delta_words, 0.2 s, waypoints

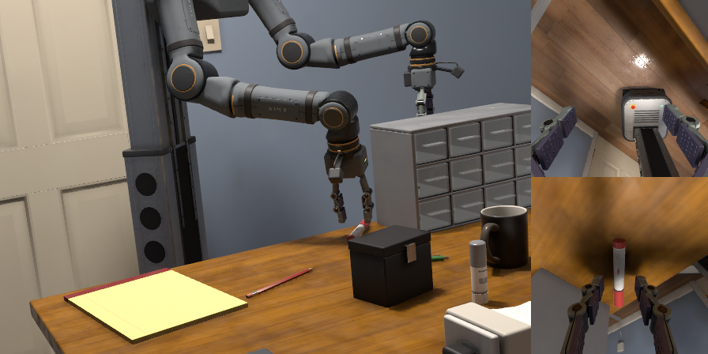R 145 410 1643, 9 97 22, -93 0 36, 42. L 380 300 2049, 0 100 0, -33 0 -94, 106. Camera 1222, -2 19 98, 100 10 0

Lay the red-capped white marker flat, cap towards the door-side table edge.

R right 1 down 26 away 1 tipaway 0 L right 1
